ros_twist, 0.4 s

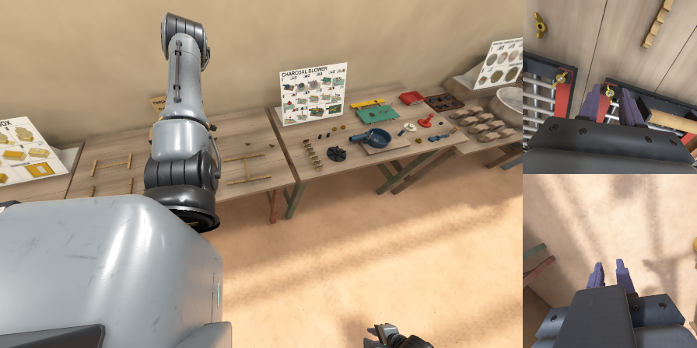R 554 -130 771, 0 -1 -100, 0 -100 1, 24. L -83 678 882, 1 1 -100, 31 -95 0, 34. Base. Head 85 58. Camera 166 69 1606, 5 53 -85, 100 -9 0

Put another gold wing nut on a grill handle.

right_twist: {linear: {x: 0.000, y: 0.000, z: 0.000}, angular: {x: 0.00, y: 0.00, z: 0.00}}
right_gripper: {position: 0.024}
left_twist: {linear: {x: 0.002, y: 0.001, z: 0.087}, angular: {x: 0.00, y: 0.00, z: 0.00}}
left_gripper: {position: 0.034}
cmd_vel: {linear: {x: 0.000, y: 0.000}, angular: {z: 0.000}}
head: {pan: 0.00, tilt: 0.00}
